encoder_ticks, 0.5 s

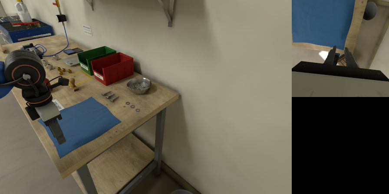R joints 56 -22 105 0 97 -11, 442 -323 79, 1 -1 -100, -70 -71 0, 35. Camera 54 -641 544, 81 0 -59, 0 -100 0
2684,1795,3241,2049,3150,1918,35

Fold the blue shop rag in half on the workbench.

2685,1783,3264,2048,3140,1946,35
